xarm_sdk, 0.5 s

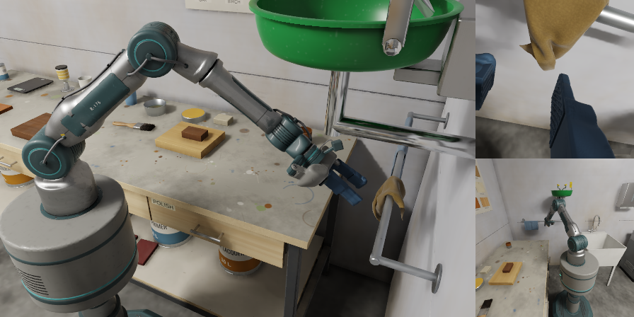R 293 -761 1074, -3 -82 -57, -100 4 0, 60. Camera -493 -838 1668, 75 39 -53, 45 -89 -2
arm.set_servo_cartesian([293.1, -760.6, 1073.6, -179.8, -55.4, -92.6])
arm.set_gripper_position(570)

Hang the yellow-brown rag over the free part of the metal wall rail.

arm.set_servo_cartesian([292.4, -680.9, 1141.1, -179.9, -61.2, -92.8])
